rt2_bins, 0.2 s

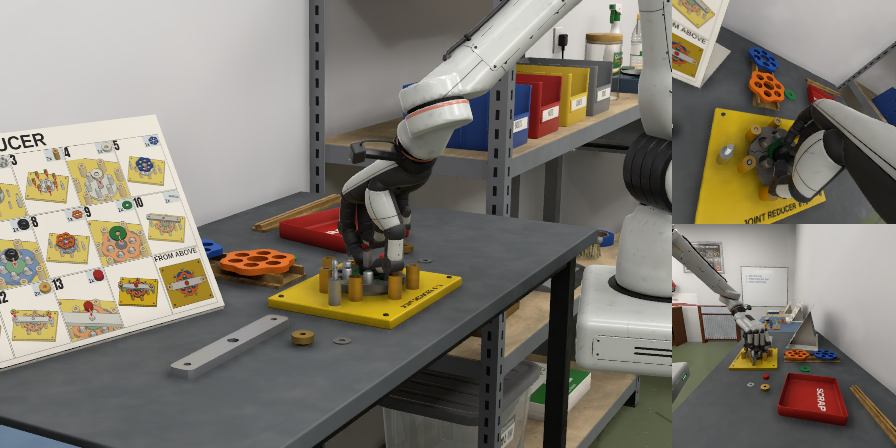R 488 131 41, -1 0 -100, 67 -74 0, 19, tips 24 38 155, 24 95 157, 9 62 106, -14 58 93, -30 55 84. Base. Camera 159 1693 501, 23 -94 -24, -97 -24 0

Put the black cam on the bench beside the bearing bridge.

0 128 128 128 128 128 128 230 128 130 128 128 127 128 128 128 128 128 128 128 128 128 128 128 128 128
